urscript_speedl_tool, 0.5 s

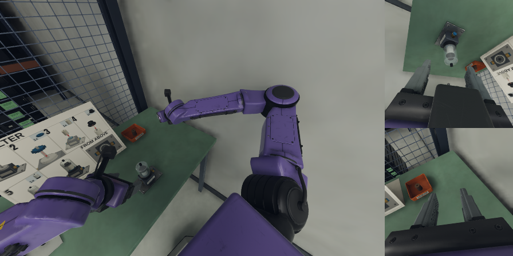R -147 409 523, -45 59 67, 83 0 55, 44. L -211 409 176, -2 85 53, -95 -18 25, 70. Base. Camera 612, 0 69 72, 100 0 0

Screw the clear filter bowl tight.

speedl(in_tool([0.000, 0.000, 0.000, 0.00, 0.00, 0.00]), a=5) # right
rq_move(136) # right
speedl(in_tool([0.002, 0.000, -0.001, 0.00, 0.00, 0.00]), a=5) # left
rq_move(65) # left
set_base([0.000, 0.000, 0.000])
